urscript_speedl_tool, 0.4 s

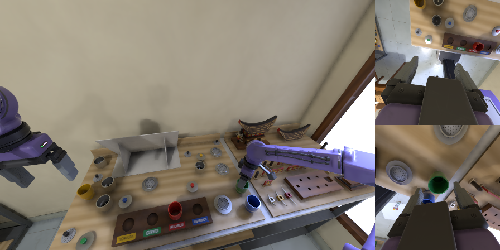R 285 603 372, 0 100 0, 63 0 78, 79. L -356 303 194, 0 100 0, 98 0 18, 94. Base. Camera 715, 0 58 81, 100 0 0

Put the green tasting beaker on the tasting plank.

speedl(in_tool([0.000, 0.000, 0.030, 0.00, 0.00, 0.00]), a=5) # right
rq_move(42) # right
speedl(in_tool([0.000, 0.000, 0.000, 0.00, 0.00, 0.00]), a=5) # left
rq_move(0) # left
set_base([0.000, 0.000, 0.000])
